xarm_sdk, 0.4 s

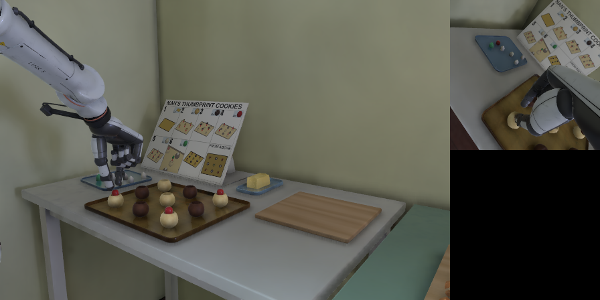R 525 223 73, 0 0 -100, 95 30 0, 7, tips 21 46 176, 22 86 178, 10 63 89, -14 60 80, -31 60 72. Base. Camera -85 -568 343, 81 56 -19, 57 -82 -1
arm.set_servo_cartesian([525.2, 223.4, 73.4, 179.7, 0.0, 107.6])
arm.set_gripper_position(41)
arm.move_thumb(21.1, 46.5, 176.5)
arm.move_index(22.0, 86.2, 177.6)
arm.move_middle(9.9, 62.6, 89.0)
arm.move_ring(-14.4, 60.1, 79.7)
arm.move_little(-31.3, 59.6, 72.4)
base.move(0.0, 0.0, 0.0)

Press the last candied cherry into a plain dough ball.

arm.set_servo_cartesian([573.6, 298.0, 83.6, 180.0, 0.3, 114.5])
arm.set_gripper_position(93)
arm.move_thumb(21.2, 41.2, 176.5)
arm.move_index(21.5, 92.1, 177.6)
arm.move_middle(8.7, 61.2, 101.8)
arm.move_ring(-14.2, 57.6, 87.8)
arm.move_little(-30.6, 56.0, 82.2)
base.move(0.1, 0.1, 0.0)
